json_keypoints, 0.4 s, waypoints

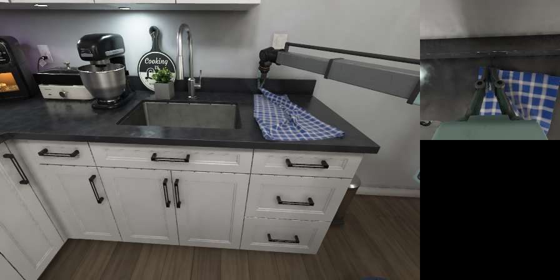R 1002 542 976, 41 0 -91, 0 -100 0, 2. Base. Camera -341 804 1314, 87 5 -50, 6 -100 1
{"arm": {"points": [952.9, 541.8, 1085.5, 1002.1, 553.2, 976.1, 1002.2, 530.9, 976.1]}, "base": [0.0, 0.0, 0.000]}

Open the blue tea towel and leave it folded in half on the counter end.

{"arm": {"points": [954.6, 555.2, 1045.3, 1005.5, 573.2, 936.6, 1005.6, 536.8, 936.7]}, "base": [0.0, -0.1, 0.000]}
